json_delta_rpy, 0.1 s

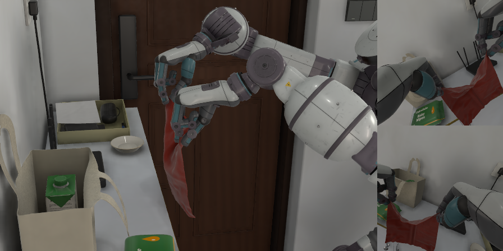R 845 103 1224, 25 31 -92, 96 6 28, 0, tips 20 50 151, 27 66 153, 9 56 79. L 839 295 1196, 29 -14 -95, -95 8 -30, 0, tips 18 -51 154, 25 -67 156, 9 -56 79. Camera 1044 1404 1679, -18 -91 -37, -98 19 1

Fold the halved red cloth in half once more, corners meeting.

{"right": {"position": {"x": -0.4, "y": -0.4, "z": -3.6}, "rotation": {"roll": 0.6, "pitch": 0.2, "yaw": 1.9}}, "left": {"position": {"x": 0.6, "y": 3.1, "z": 3.4}, "rotation": {"roll": 2.0, "pitch": 0.7, "yaw": -1.4}}}
